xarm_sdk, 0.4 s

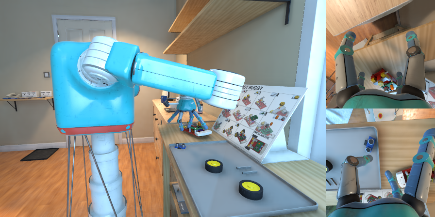R 361 -85 898, 1 0 -100, 83 56 1, 43, tips 0 -32 123, 96 0 109, 0 24 123, -96 0 108. L 551 258 913, 0 0 -100, 96 27 0, 126, tips 0 73 123, 72 0 123, 0 -73 123, -72 0 123. Base. Camera 63 -761 1111, 27 95 -17, 96 -27 -1
right.set_servo_cartesian([360.8, -85.2, 898.3, 179.7, 0.1, 124.1])
right.set_gripper_position(287)
right.move_thumb(0.0, -32.1, 123.1)
right.move_index(96.0, 0.0, 108.8)
right.move_middle(0.0, 23.9, 123.4)
right.move_ring(-96.2, 0.0, 108.3)
left.set_servo_cartesian([550.6, 257.8, 913.0, -179.8, 0.1, 105.8])
left.set_gripper_position(850)
left.move_thumb(0.0, 73.1, 123.4)
left.move_index(72.2, 0.0, 123.1)
left.move_middle(0.0, -72.7, 123.4)
left.move_ring(-72.5, 0.0, 123.4)
base.move(0.0, 0.0, 0.0)

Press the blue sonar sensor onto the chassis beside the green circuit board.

right.set_servo_cartesian([337.4, -115.5, 872.6, 180.1, -0.2, 130.3])
right.set_gripper_position(185)
right.move_thumb(0.0, -24.3, 123.2)
right.move_index(96.4, 0.0, 108.6)
right.move_middle(0.0, 20.1, 123.5)
right.move_ring(-97.2, 0.0, 108.3)
left.set_servo_cartesian([550.8, 258.1, 913.2, -179.8, 0.1, 105.8])
left.move_thumb(0.0, 73.5, 122.8)
left.move_index(72.4, 0.0, 122.9)
left.move_middle(0.0, -72.8, 123.5)
left.move_ring(-72.8, 0.0, 123.2)
